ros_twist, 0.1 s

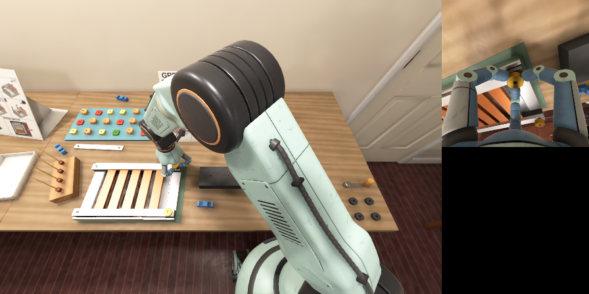R 362 389 46, -1 0 -100, -81 -59 0, 24, tips 0 -20 133, 18 10 133, -17 10 133. Base. Head 0 57. Camera 38 210 696, 54 0 -84, 0 -100 0

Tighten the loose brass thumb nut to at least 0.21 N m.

twist: {linear: {x: 0.000, y: 0.000, z: 0.000}, angular: {x: 0.00, y: 0.00, z: -0.35}}
gripper: {position: 0.006}
thumb: {thumb_x: 0.000, thumb_y: 0.012, thumb_z: -0.012}
index: {index_x: -0.022, index_y: -0.011, index_z: -0.024}
middle: {middle_x: 0.024, middle_y: -0.012, middle_z: -0.022}
cmd_vel: {linear: {x: 0.000, y: 0.000}, angular: {z: 0.00}}
head: {pan: 0.00, tilt: 0.00}
